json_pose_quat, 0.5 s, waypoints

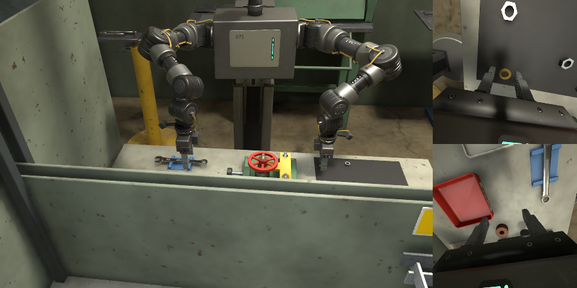R 628 -240 149, 0 0 -100, -100 6 0, 72. L 488 279 16, 0 0 -100, 100 -7 0, 41. Camera 1691 -22 1019, -80 -8 -60, -7 100 -4
{"right": {"position": [0.628, -0.240, 0.149], "rotation": [0.001, -0.684, 0.729, -0.001], "gripper": 0.072}, "left": {"position": [0.488, 0.279, 0.016], "rotation": [0.001, 0.730, 0.683, 0.000], "gripper": 0.041}}

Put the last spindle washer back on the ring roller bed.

{"right": {"rotation": [-0.001, -0.684, 0.729, 0.001]}, "left": {"position": [0.487, 0.279, 0.016], "rotation": [-0.001, 0.729, 0.685, 0.002], "gripper": 0.001}}
